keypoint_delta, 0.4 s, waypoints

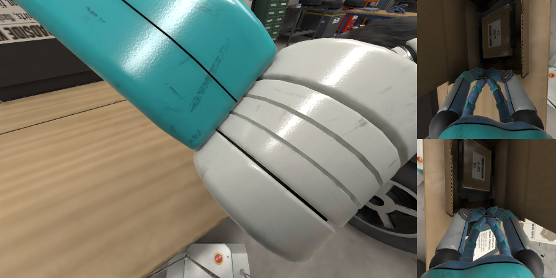R 273 206 325, -66 71 23, 11 -21 97, 6, tips 0 -11 124, 10 0 125, 0 8 122, -8 0 123. L 56 208 192, 9 72 69, 92 21 -33, 7, tips 0 12 125, 10 0 125, 0 -9 122, -9 0 124. Base. Head 0 48. Camera 1149, 0 74 67, 100 0 0

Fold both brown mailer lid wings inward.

R500501502501498505499501493t501517490i475499483m503484492r516499491 L495502502500499501514503497t501480488i476501484m503510495r521501487 B500500500
